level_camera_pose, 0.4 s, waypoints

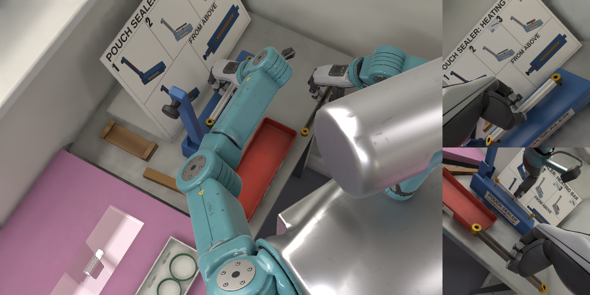R 236 1223 704, 0 100 0, -87 0 49, 9, tips 15 34 124, 20 58 126, 4 58 125. L 10 1199 711, -1 100 0, 86 0 -51, 9, tips 16 -34 124, 22 -58 125, 5 -58 125. Base. Camera 1294, -1 91 42, 100 1 0
R559806426500600500413500549009t500500500i500500500m500500500 L503800428499600500586500449009t500500500i500500500m500500500 B500500500

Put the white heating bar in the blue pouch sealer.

R559806426500600500413500549000t501515495i500489496m500494498 L503800428499600500586500448000t501485494i499510496m500507497
